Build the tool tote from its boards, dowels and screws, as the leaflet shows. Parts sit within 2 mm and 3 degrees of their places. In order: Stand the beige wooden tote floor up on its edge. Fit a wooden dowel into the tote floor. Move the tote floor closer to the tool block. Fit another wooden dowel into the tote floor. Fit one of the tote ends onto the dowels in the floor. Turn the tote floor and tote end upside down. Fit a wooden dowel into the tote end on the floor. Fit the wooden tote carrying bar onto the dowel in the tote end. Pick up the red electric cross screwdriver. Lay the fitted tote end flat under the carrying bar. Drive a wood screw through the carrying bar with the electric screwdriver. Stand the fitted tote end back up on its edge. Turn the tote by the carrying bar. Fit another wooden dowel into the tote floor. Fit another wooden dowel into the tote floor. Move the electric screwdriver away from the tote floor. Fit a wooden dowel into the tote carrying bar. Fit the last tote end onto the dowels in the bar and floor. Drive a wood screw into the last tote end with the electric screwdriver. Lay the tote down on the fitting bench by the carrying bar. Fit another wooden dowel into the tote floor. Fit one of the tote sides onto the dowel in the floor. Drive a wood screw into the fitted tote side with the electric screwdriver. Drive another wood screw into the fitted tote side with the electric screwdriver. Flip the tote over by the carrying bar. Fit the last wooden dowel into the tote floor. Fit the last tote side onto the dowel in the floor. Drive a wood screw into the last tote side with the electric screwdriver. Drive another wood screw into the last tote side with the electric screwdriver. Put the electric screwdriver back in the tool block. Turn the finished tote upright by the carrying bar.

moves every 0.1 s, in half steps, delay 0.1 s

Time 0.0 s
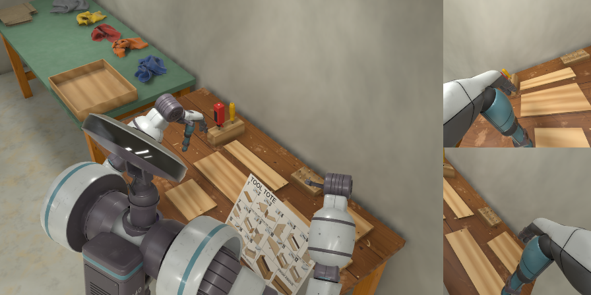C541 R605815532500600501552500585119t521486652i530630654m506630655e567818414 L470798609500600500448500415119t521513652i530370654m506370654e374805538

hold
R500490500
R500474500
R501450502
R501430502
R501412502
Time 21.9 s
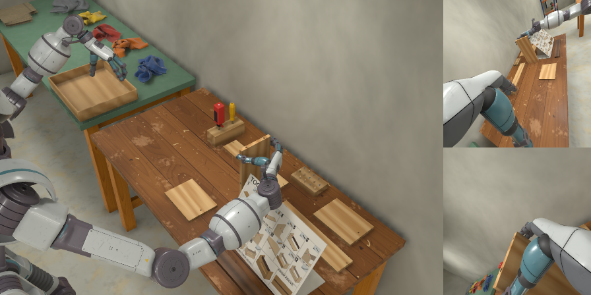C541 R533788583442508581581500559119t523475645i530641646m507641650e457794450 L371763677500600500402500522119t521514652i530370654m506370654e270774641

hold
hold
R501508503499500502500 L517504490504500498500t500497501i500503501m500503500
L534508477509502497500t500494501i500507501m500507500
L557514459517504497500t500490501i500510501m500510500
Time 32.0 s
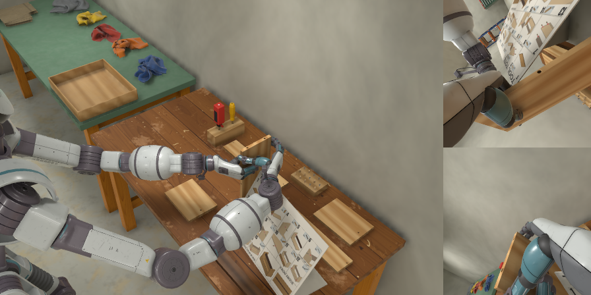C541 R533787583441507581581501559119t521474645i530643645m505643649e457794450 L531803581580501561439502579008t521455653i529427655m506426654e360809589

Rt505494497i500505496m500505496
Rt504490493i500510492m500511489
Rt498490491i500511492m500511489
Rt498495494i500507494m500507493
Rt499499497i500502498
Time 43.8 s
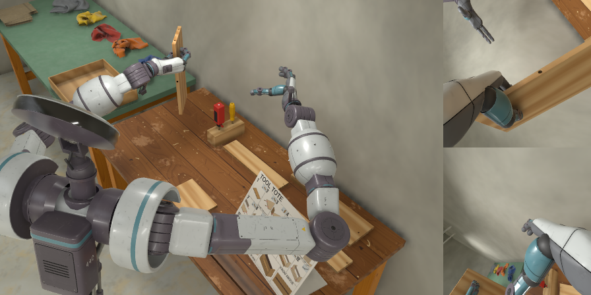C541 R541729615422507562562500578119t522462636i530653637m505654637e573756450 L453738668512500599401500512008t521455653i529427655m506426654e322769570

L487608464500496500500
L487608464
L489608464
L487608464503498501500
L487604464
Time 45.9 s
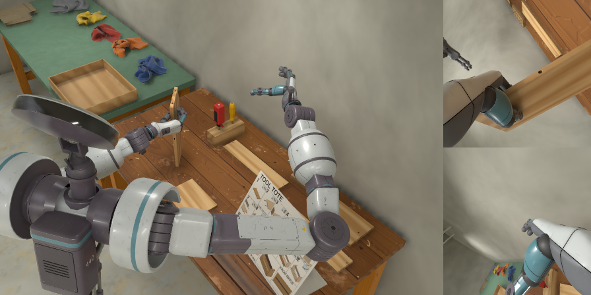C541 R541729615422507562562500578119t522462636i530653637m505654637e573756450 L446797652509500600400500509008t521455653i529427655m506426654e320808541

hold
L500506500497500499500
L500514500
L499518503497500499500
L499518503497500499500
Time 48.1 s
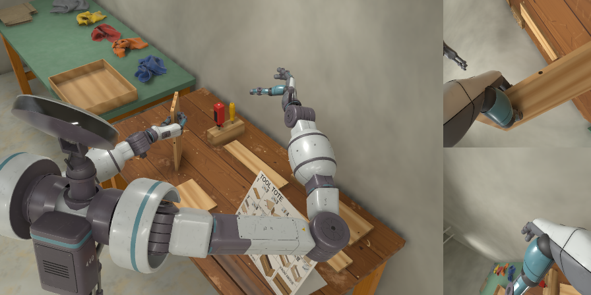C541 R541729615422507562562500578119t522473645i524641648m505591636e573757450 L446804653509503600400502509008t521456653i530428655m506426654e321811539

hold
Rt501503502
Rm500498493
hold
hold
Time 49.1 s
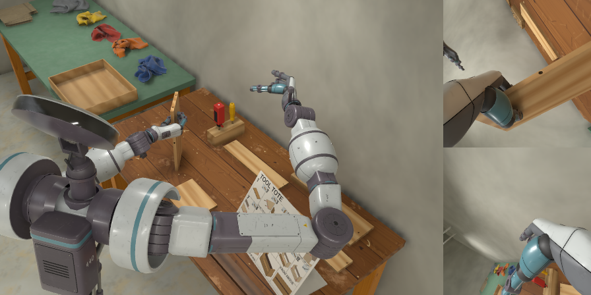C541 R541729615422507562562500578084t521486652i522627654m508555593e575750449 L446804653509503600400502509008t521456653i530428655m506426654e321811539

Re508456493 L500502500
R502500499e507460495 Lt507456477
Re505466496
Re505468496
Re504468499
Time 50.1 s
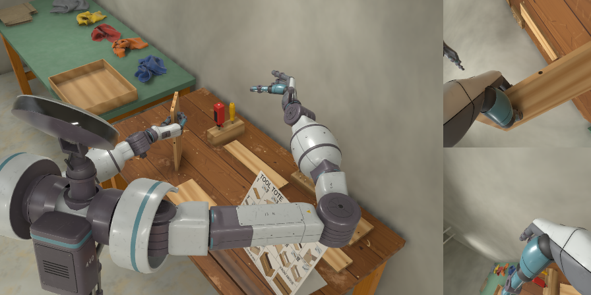C541 R541729615422507562562500578084t521486652i522627654m508555593e577734448 L446804653509503600400502509008t521456653i530428655m506426654e321811539

hold
hold
hold
hold
R507514502498498494500t500504501i500499500
R514532503495496487500t500507502i500495501
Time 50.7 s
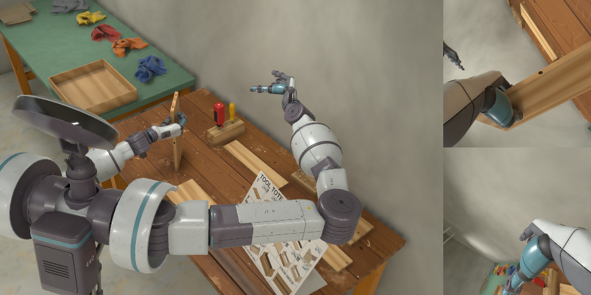C541 R541729615422507562562500578084t521486652i522627654m508555593e577731448 L446804653509503600400502509008t521456653i530428655m506426654e321811539

R524558506492494479500t500510502i500493501
R530572506490492474500t500511501i499493500
R535586509488492468500t500510500i499494499
R535590509488490466500e496510518
R535592509487490464500i500495499
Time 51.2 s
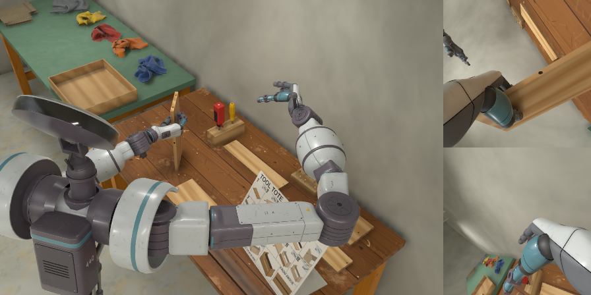C541 R547744616422526557557494582065t521499655i521614656m508555593e577736450 L446804653509503600400502509008t521456653i530428655m506426654e321811539

R537592508487490464500t500501498i500493499
R538594510487490464500t500504499i500491496 Lt508456478
R536596510487490464500t500508500i501490492
R536594510487492464500t500509499i502491487e493504532
R533594509486492462500t501510493i503491484e493500532
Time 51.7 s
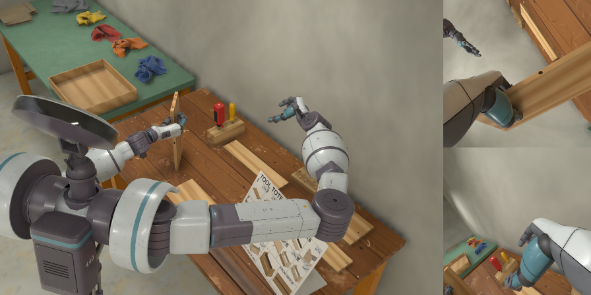C541 R556769618430555545546487588051t522506653i521601651m508555593e575740457 L446804653509503600400502509008t521456653i530428655m506426654e321811539

R535592509486490462500t502511485i503491488e491502535
R532598507487490464500t502511481i502491494e490508538
R534594511487490464500t501508486i501490498
R534592511487492464500t500508493i501489500
R533596509486492462500t500509498i500495500
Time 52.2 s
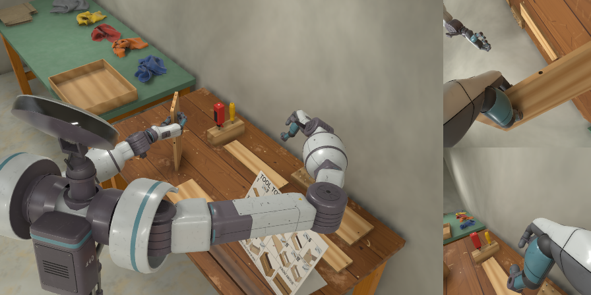C541 R566795620447579532534484593027t524523635i525586635m508555593e573742466 L446804653509503600400502508008t521456653i530428655m506426654e321811539

R532596507486490462500t500509499i500495500
R531596510486490462500t500507500i500496500e482510545
R531596510489490464500t500506500e481510547
R531596510489490464500t500501500i500499500
R531596510487492464500t501500499i501496499m500500498
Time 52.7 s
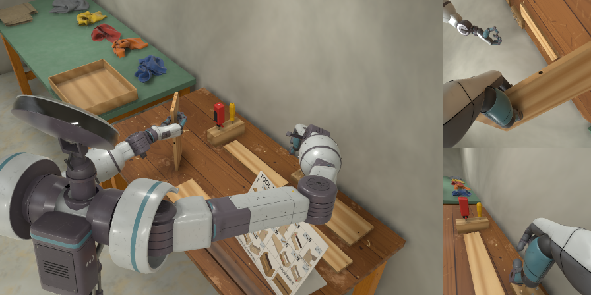C541 R575820622473594519521486597011t524535633i526577635m508555593e568746477 L446804653509503600400502508008t521456653i530428655m506426654e321811539

R531600510487492464500t500498500i500499500m500499500
R527600509490492465500t500502500m500500501e470526551
R519598506493494475500t500504500i500502500m500500501e471530543
R510588503497496486500i500501500e474538533
R504570501t500502499i500498499m500500499
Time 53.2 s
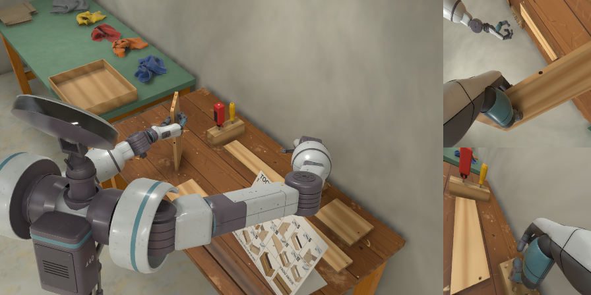C541 R583845623499600509510491599008t524536633i526576635m508554593e561752489 L446804653509503600400502508008t521456653i530428655m506426654e321811539

R501546502t501505498i501493497m500500496
R501522502t500499500i499500500m500501500
Rt500501501i500502501m500500501
hold
hold
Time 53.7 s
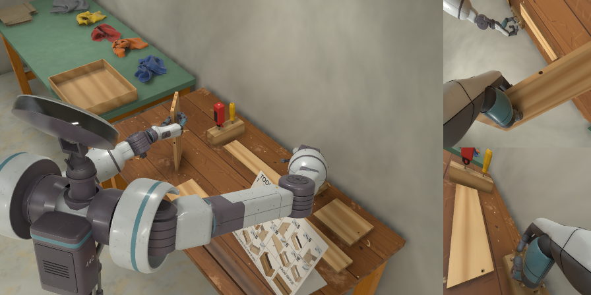C541 R584856623501600508510492599005t524539632i527575635m509555592e558759492 L446804653509503600400502509008t521456653i530428655m506426654e321811539

hold
hold
hold
R501502502
hold
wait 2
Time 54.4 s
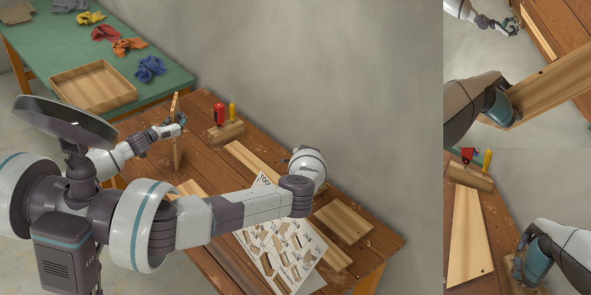C541 R584856623501600508510492599005t524540633i527576635m509554593e557759492 L446804653509503600400502509008t521456653i530428655m506426654e321811539

R499512503498502501500
R498524505 Lt509456477
R496534506
R501532504499500498500
R503528501
R500524500
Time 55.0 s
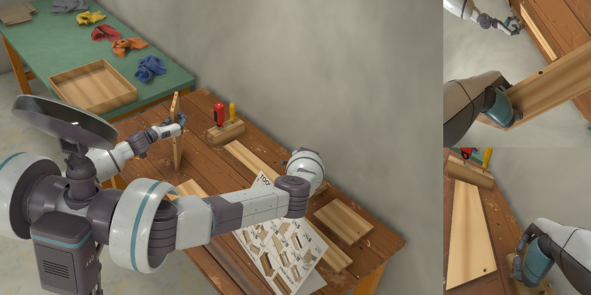C541 R583862624500600507510493599005t524540633i527576635m509554593e554763495 L446804653509503600400502509008t521456653i530428655m506426654e321811539

R500514500
R500510500t500499501
hold
Ri499501500
hold
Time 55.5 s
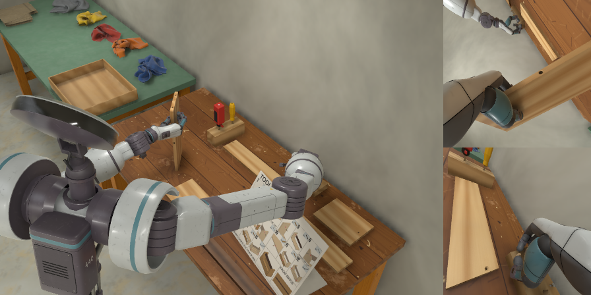C541 R583864624501600507511493599004t524540632i527576635m509554593e553765496 L446804653509503600400502509008t521456653i530428655m506427654e321811539

Rt500498502
hold
R501504502i499501501
R501502502t500500502i500499501
Rt500504501i500496500
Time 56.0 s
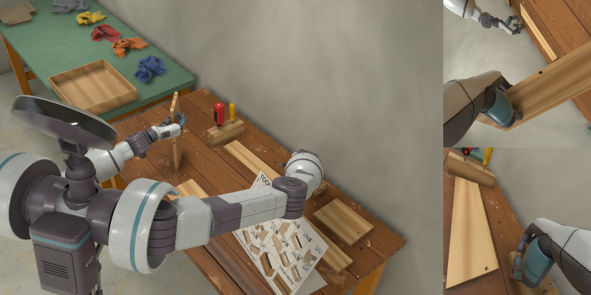C541 R583864624501600507510493599005t524540632i526577635m509554593e553765496 L446804653509503600400502509008t521456653i530428655m506427654e321811539

Ri501495500
Rt500504500i501495500
Rt500503500i500495500
Ri500495500
Rt500498500i500495500
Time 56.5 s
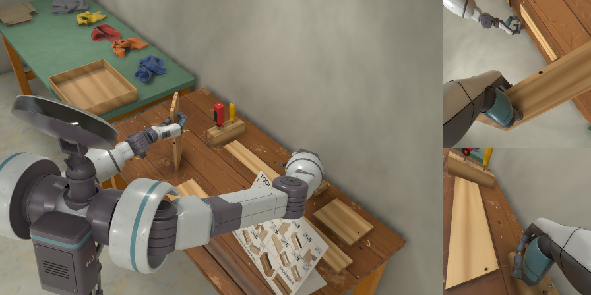C541 R583864624501600507510493599000t524544633i527571635m509554593e553764496 L446804653509503600400502509008t521456653i530428655m506427654e321811539

Rt500499500i500499500
Rt501502499i501499499m500500498
Rt501505498i501498498m500499496
Rt501506498i501497498
Ri500496498m500500496
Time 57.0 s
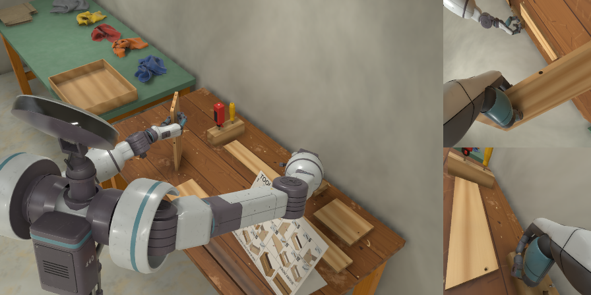C541 R583864624501600507510493599000t524544633i528569635m509554591e553765496 L446804653509503600400502509008t521456653i530428655m506427654e321811539

R500502500m500500496
Rm500500496
Rm500500496
Rt500503499i500498499m500500496
Rt500502500i500499500 Li499535481
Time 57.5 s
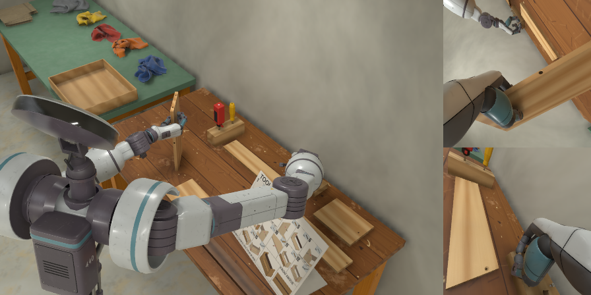C541 R583864624501600507510493599000t524545632i527568635m509554584e553764496 L446804653509503600400501509008t521456653i530428655m506427654e321811539

Rm500501498
Rt501502500m500501500
Rt501502499i500498499
Rt501503499i501497499
R500502500m500500499
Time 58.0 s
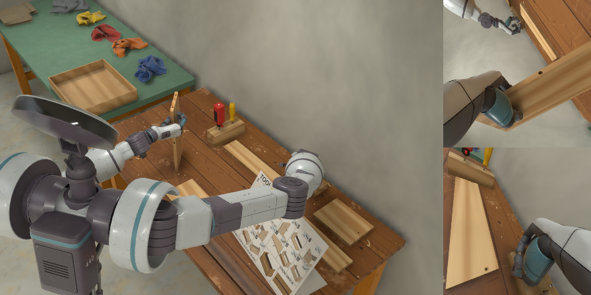C541 R583864624501600507510493599000t524545633i527569635m509555582e553764496 L446804653509503600400501509008t521456653i529428655m506427654e321811539

R500494500t501504498m500501498
R500484500i500496498m500501497
R500474500t501502499i500498499
R500472500m500500501
R500468500m500499503e514470493
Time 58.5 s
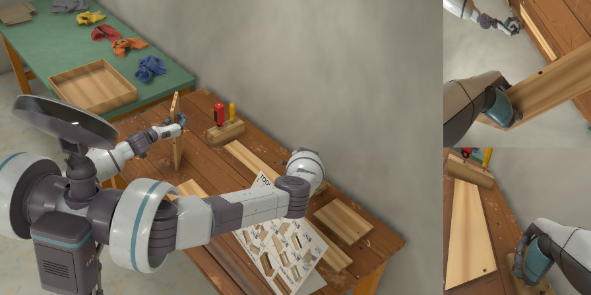C541 R584861624501600508511492599000t524545633i527569635m509556580e555762494 L446804653509503600400501509008t521456653i529428654m506427654e321811539

R498460501e516464492
R479448508500504500500
R450442516500506500500m500500501
R425440523500506500500
R413442525500506500500t500503499
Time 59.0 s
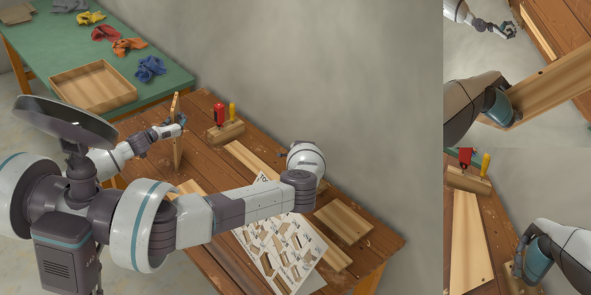C541 R579849626501600508513492599000t524545633i528569635m509555583e559752493 L446804653509503600400501508008t521456653i529428654m506427654e321811539

R408442527498508501500i500497499m500500499e501454515
R407442530499510503500t500504498m500500498e496460518
R407442532501510502500i501496498m500501497e493466522
R408444529500508500500t501505498m500501497
R408442529498508501500
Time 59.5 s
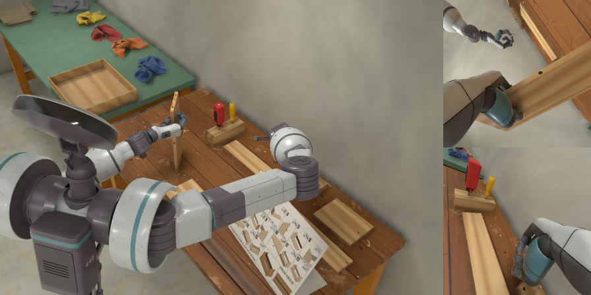C541 R556834633502600508520492598000t524545633i527569635m509555581e560741496 L446804653509503600400501508008t521456653i529428654m506427654e321811539

R408440529498508501500i500495498
R407442530500508500500t501505498e479476535
R408444529500508500500e478474538
R407440532500508500500e473474542
R408446529498508501500e469478543
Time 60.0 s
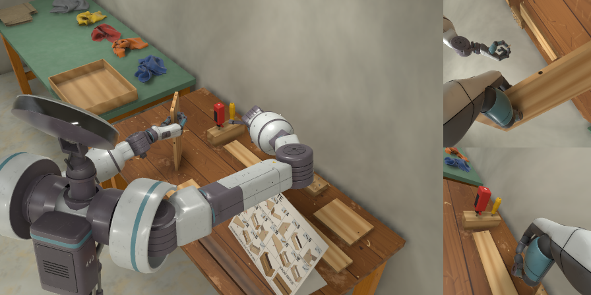C541 R533819640502600508527492596000t524545633i527568635m509556579e556735503 L446804653508503600400501508008t521456653i529428654m506427654e321811539

R407440532500508500500e466474546
R408442529500508500500e462474548
R406442528499508498500i501496498m500500499e458476549
R408438529499508498500t501504498e455472551
R408442529500510500500t501504499i500497499e451474552
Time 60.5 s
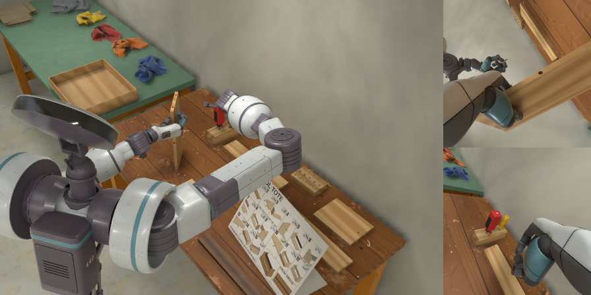C541 R509804647503600508534492594000t524545633i527568635m509556579e547729515 L446804653508503600400501508008t521456653i529428654m506427654e321811539

R409442531500510500500e446472551
R409442531500508500500m500500501e442472551
R407440532500508500500t501503499e437472550
R407442530500508500500t501502499i500498499m500499502e436472551
R408442529499508498500m500499503e431472551
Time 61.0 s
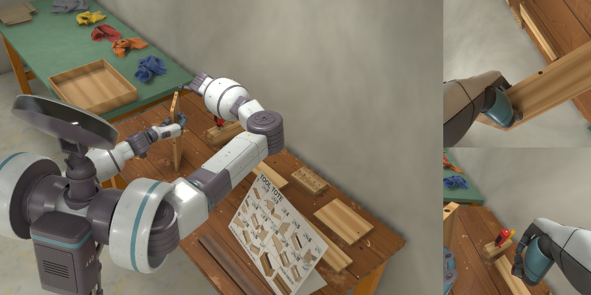C541 R486789655503600508541492591000t524545633i527568636m509556579e533722528 L446804653508503600400501508008t521456653i529428654m506427654e321811539

R408442529499508498500m500499503e428472548
R408438529500508500500m500500503e423470545
R408442529500508500500e420470542
R412444528502508499500e419472540
R423458524501508497500e425480534
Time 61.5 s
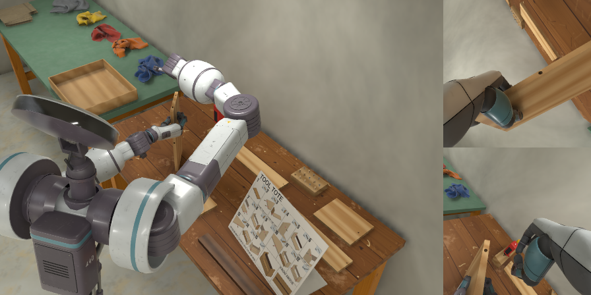C541 R460772663503600507549493587000t524545633i527569636m509555583e510713541 L446804653508503600400501508008t520456653i529428654m506427654e321811539

R439470520501506497500e437486527
R461502514500504500500e457502518
R479532508m500500501e478516510
R492546503e493522505
R499540503
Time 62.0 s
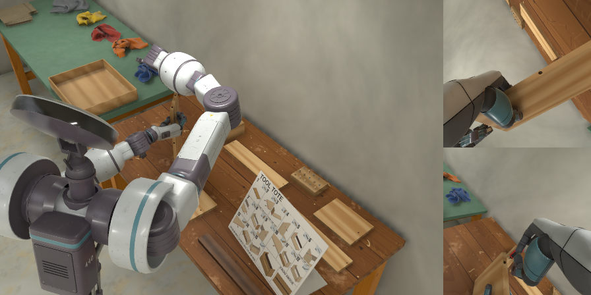C541 R448770666504600506552492585000t524545633i527569636m509555583e501713545 L446804653508503600400501508008t521456653i529428654m506427654e321811539

R500524500
R500510500
hold
hold
R497504503
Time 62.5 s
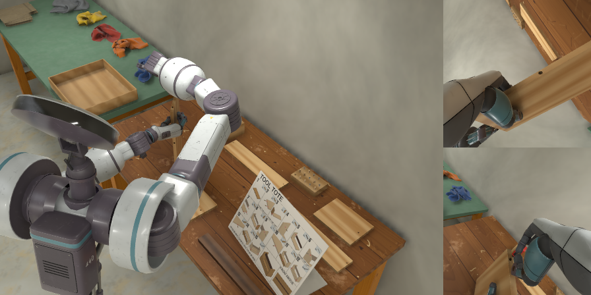C541 R448776666504600507552492585000t524545633i527569636m509555584e500716546 L446804653509503600400501508008t520456653i529428654m506427654e321811539

R494508506
R491510505
R495510504
R496510501
R500512500
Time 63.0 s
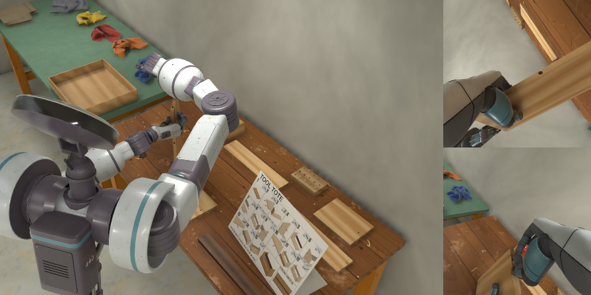C541 R447777667504600507552492585000t524545633i527569636m509555584e499717547 L446804653509503600400501508008t520456653i529428654m506427654e321811539

R500512500
R501512502
R501510502t500503499m500500499
Rt501504498i501497498
Rm500500497
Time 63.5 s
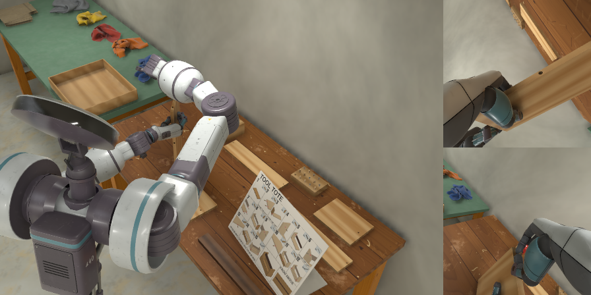C541 R447780667504600507552492585000t524545633i527568635m509555584e499719547 L446804653509503600400501509008t520456653i529428654m506427654e321811539

Rt501505498i501496498m500500497
Rt500504499i500497499
Rt500501500i500499500m500500501
Rt500499500i500501500m500500502
hold
Rt500499500i500501500m500500501
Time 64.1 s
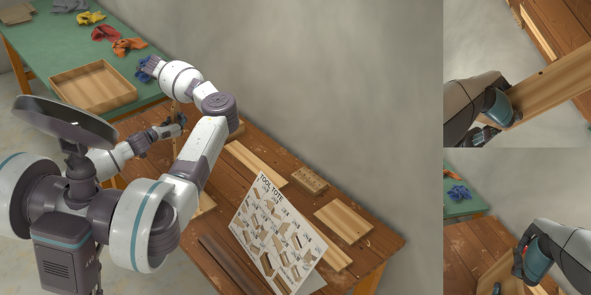C541 R447780667504600507552492585000t525544633i528569635m509555582e499719547 L446804653509503600400501509008t520456653i529428654m506427654e321811539

Rt500499500i500502500
Rt500497500i499504500
Rt500496500 Lt510456477i500534482
Rt500496500
Rt500499500i500503500m500500503
Rt500501500m500499506
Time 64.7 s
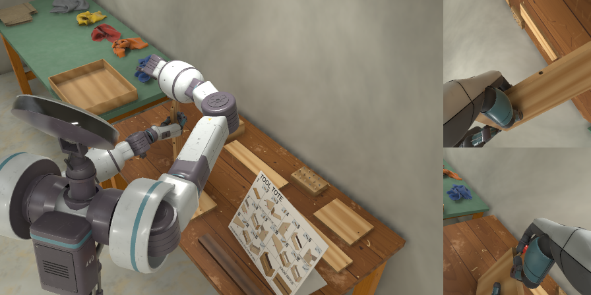C541 R447780667504600507552492585004t524540633i527573635m509555583e499719547 L446804653509503600400501509008t521456653i530428655m506427654e321811539

Ri500502500m500500507
Rm500500506
Rm500500504
Rm500500503
R500500500
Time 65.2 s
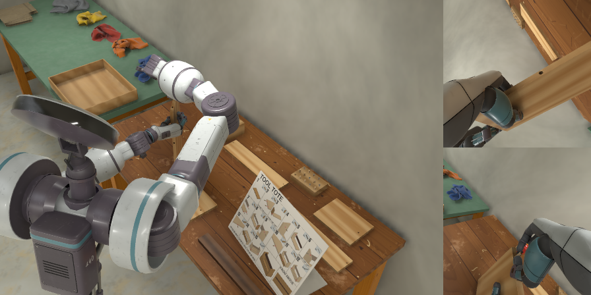C541 R447780667504600507552492585004t525541633i527575635m509554591e499719547 L446804653509503600400501509008t521456653i530428655m506427654e321811539

R500488500
R500476500
R501468502
R501472502
R501482502
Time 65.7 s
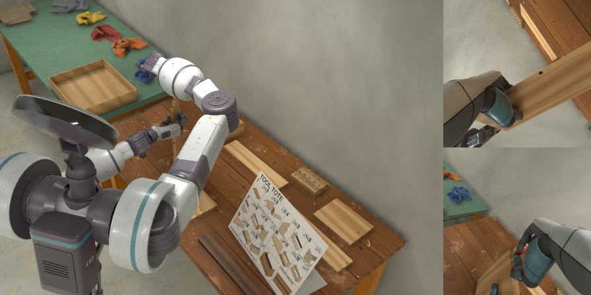C541 R447775667504600507552492585004t525541633i527575635m509554593e499717546 L446804653509503600400501509008t521456653i530428655m506427654e321811539

R500494500
hold
Rt500502500i500499500
Rt499505500i500495500
hold
Rt500504500i501495500
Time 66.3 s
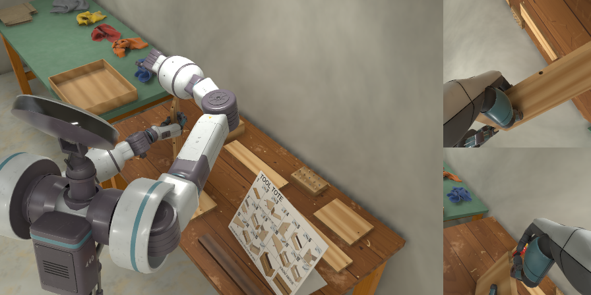C541 R447774667504600507552492585000t524543633i527573635m509554593e499716546 L446804653509503600400502509008t521456653i530428655m506427654e321811539

Rt500503500i500495500
Rt500503500i500495500
Rt500503500i500496500
Rt500504500
Rt500504500
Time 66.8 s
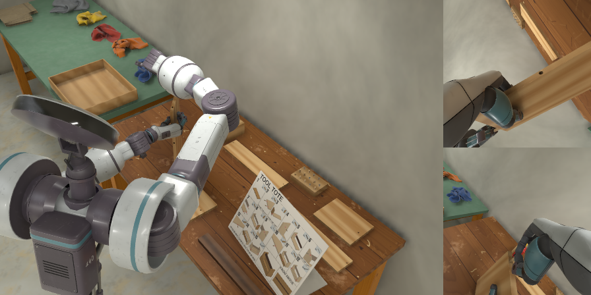C541 R447774667504600507552492585000t524548633i528566635m509554593e499716546 L446804653509503600400501509008t521456653i530428655m506427654e321811539

Rt501506497i501493497m500500499
Rt501503498i501495498m500499496
Rt501501499i501497499
Rm500500496
Rt500501499m500500496
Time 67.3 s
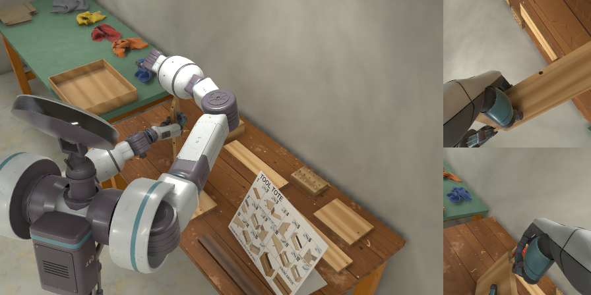C541 R447774667504600507552492585000t524549633i528565636m509554589e499716546 L446804653509503600400501509008t521456653i530428655m506427654e321811539

R501502504496500501500i500499499
R505504507495500504500m500500498e491498505
R506506511493500505500
R506508511493500505500
R505514507493500505500
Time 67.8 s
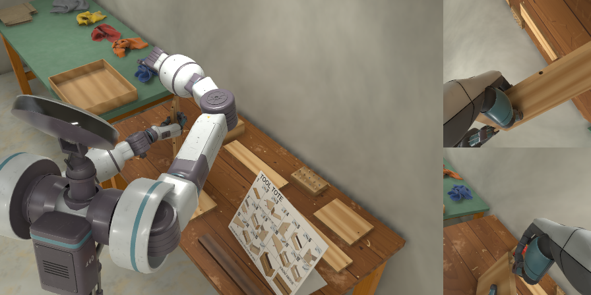C541 R448774668502600503552497585000t524549633i528565635m509554586e498716547 L446804653509503600400501509008t521456653i530428655m506427654e321811539

R504518505
R503520503498500501500t501505497i501494497
R503524501t503516491i504485490
R503528501t505524484i506477482m500501498
R503532503t505525484i506477482m500500497
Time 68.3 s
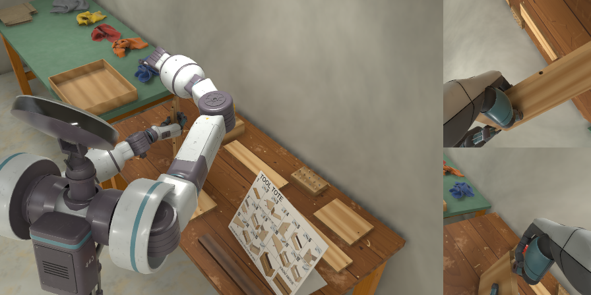C541 R448777669500600500552500585000t524550631i528564634m509554585e496718548 L446804653509503600400501509008t521456653i530428655m506427654e321811539

R503536503t505524484i506479483m500500496
R503540503t505522486i506480485m500500496
R503544503t505522485i506480484m500500496
R504548505t504519488i505483487m500500497
R504552505t505521486i506481485m500501497
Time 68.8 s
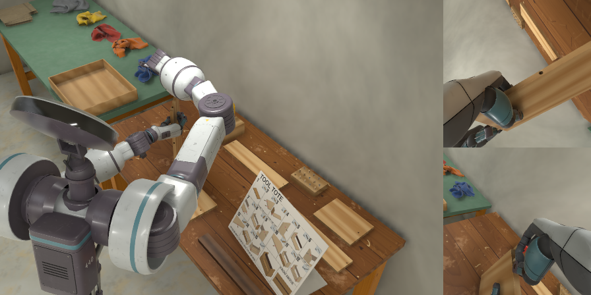C541 R447779669499600501552500585000t524550629i528564632m509555580e496720548 L446804653509503600400501509008t521456653i530428655m506427654e321811539

R504556505i506482486e499516503
R506558504t505520487i506482487m500501499
R506558504t504520488i506483488m500501501
R506558504t504519488
Rt504519489i506484489
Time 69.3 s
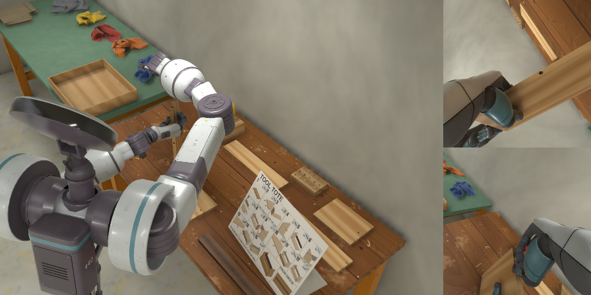C541 R447782669499600501552500585000t524549627i529564630m509556578e496721548 L446804653509503600400501509008t521456653i530428655m506427654e321811539

hold
Rt504518491i506484491
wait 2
R504518505t503514493i505486492m500499501
R504488505t501506498i503497499m500499505
R504456505t499491504i500512505m500500507
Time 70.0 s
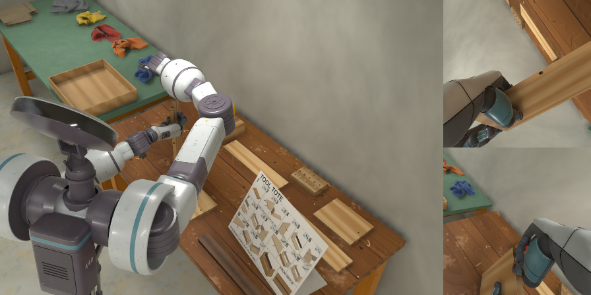C541 R448782668499600500552501585000t524549626i529564629m509556579e496721548 L446804653509503600400502509008t521456653i530428655m506427654e321811539

R503430503t499483506i499520507m500498510e497458499
R502444499m500500508
R499482498t500490504i498509503m500500507
Rt500499501i498501500m500500504
Rt500503500i499498500
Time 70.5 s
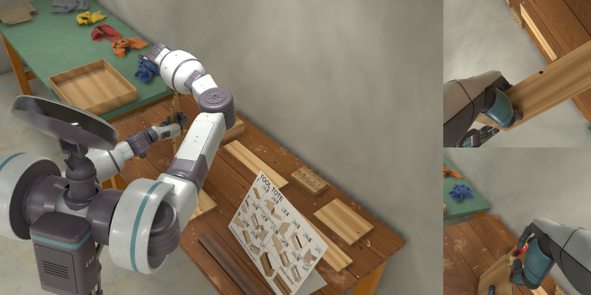C541 R448771669500600501552499585015t523533632i528583636m509555591e496715547 L446804653509503600400501509008t522456653i530428655m506427653e321811539

Rt500503500i499497500
Rt501503501i500497500
R499508498
R499512498i500498499
R499514498t500501500
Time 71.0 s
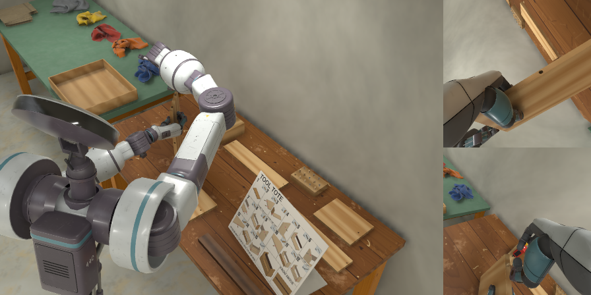C541 R448771669500600501552499585009t524537633i527580636m509554593e496715547 L446803653509503600400502509008t522456653i530428655m506427653e321811539

Rt500501500
Rt500501500i500499500
Rt500501500
Li499535481
R512500493500504500500t500501500i500499500
R531492486500506500500
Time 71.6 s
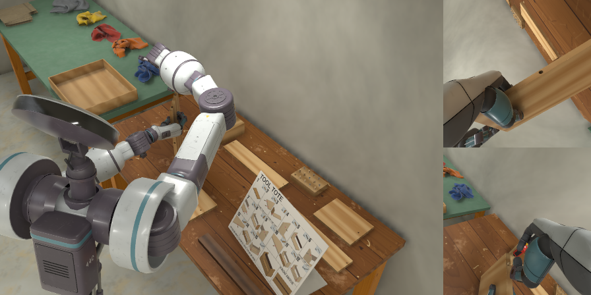C541 R448772669500600501552500585007t524539633i527578635m509554593e496715547 L446804653509503600400502509008t522456653i530428655m506427653e321811539

R558480477500510500500
R578472469498512501500e557478475
R593466464498516501500e566474470
R598462460499516498500e568474465
R598464458497518499500e567480463
